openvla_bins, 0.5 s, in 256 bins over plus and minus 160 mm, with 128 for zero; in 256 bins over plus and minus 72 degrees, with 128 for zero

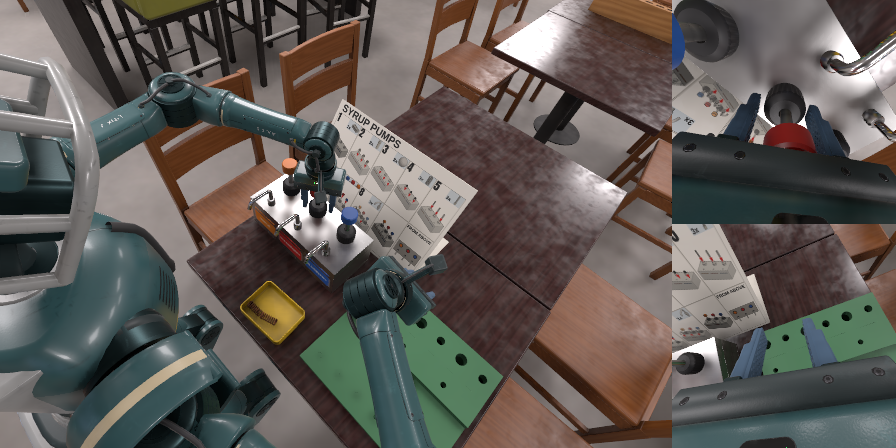R 156 117 676, 52 9 85, 58 69 -43, 44. L -44 -49 891, -7 57 82, -98 -21 5, 55. Base. Camera 850, 7 -57 -82

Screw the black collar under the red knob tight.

128 128 128 128 128 128 102 128 128 128 135 75 52 126 128 128 128
